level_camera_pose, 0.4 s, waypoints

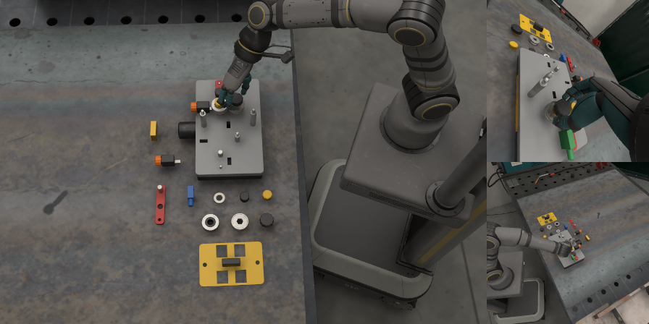R -8 1115 687, 1 100 0, -69 0 -72, 36, tips 13 15 104, 20 63 105, 6 63 105. Base. Camera 1215, 1 91 42, 100 -1 0
R498779422501600500431500428036t500500500i500500500m500500500 B500500500

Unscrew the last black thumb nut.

R499779422501600500400501493036m500499500
